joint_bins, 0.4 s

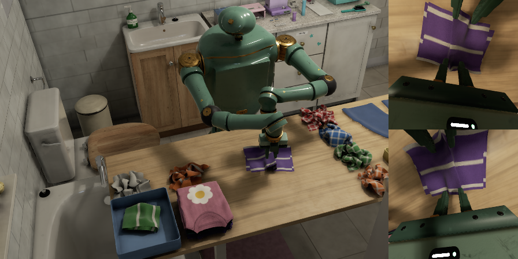R joints 83 2 -59 61 121 -140 -58, 563 -18 80, -17 4 -99, 26 97 -1, 24. L joints 91 17 -83 107 108 -115 112, 466 9 81, 18 -4 -98, -25 -97 0, 24. Torso joints 239. Base. Camera 1736 -584 1243, -77 16 -62, 26 96 -7

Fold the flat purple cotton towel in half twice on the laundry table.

129 128 128 128 129 128 128 57 128 128 128 128 128 128 128 56 128 128 128 128
